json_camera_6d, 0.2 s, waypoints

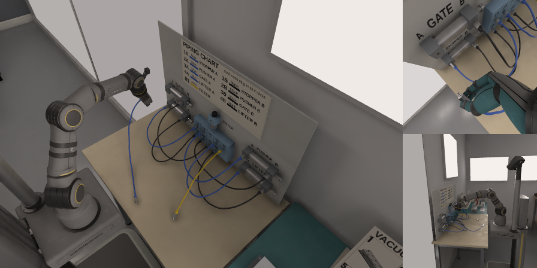R -272 -170 1289, -40 -14 91, 54 77 35, 8, tips 13 28 104, 18 48 106, 4 49 105. Base. Camera 1058, 1 -66 -75
{"arm": {"position": [-0.272, -0.170, 1.289], "rotation": [0.744, -0.627, 0.231, 0.538, 0.767, 0.348], "gripper": 0.008, "thumb": [0.013, 0.028, 0.104], "index": [0.018, 0.048, 0.106], "middle": [0.004, 0.049, 0.105]}, "base": [0.000, 0.000, 0.000]}

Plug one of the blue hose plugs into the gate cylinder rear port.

{"arm": {"position": [-0.235, -0.184, 1.299], "rotation": [0.856, -0.490, 0.165, 0.399, 0.829, 0.392], "gripper": 0.000, "thumb": [0.016, 0.051, 0.094], "index": [0.017, 0.033, 0.100], "middle": [0.004, 0.039, 0.100]}, "base": [0.000, 0.000, 0.000]}
